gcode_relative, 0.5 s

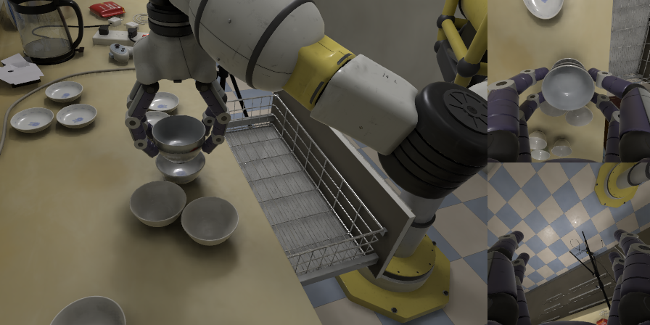R 334 -647 1174, 0 0 -100, 0 100 0, 202, tips 29 -117 235, 29 116 235, -29 116 235, -29 -116 235. L 775 596 1004, 0 0 -100, -91 -42 0, 86, tips 30 55 234, 29 -57 234, -29 -58 234, -29 55 234. Camera 525 1184 1492, 13 -74 -66, -97 -24 7

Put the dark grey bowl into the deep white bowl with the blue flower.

T1 G91 G1 X0.0 Y-0.1 Z0.0
T2 G91 G1 X-0.5 Y0.6 Z-39.7 A0.0 B0.0 C0.0 S71.4
